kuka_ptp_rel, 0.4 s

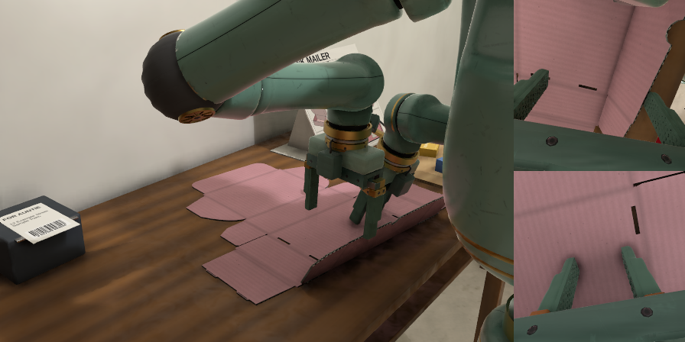R joints 5 7 -42 107 25 -106 77, 356 -67 17, 35 -1 -94, -2 -100 0, 50. L joints 65 26 -100 115 84 -99 34, 311 71 75, 3 0 -100, -100 1 -3, 110. Torso joints 389. Base. Camera -165 675 463, 69 -62 -38, -67 -74 0

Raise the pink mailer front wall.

R: GRIP(50.0)
L: PTP_REL {A1 0.38, A2 0.06, A3 0.34, A4 -0.44, A5 0.55, A6 0.10, A7 -0.69}
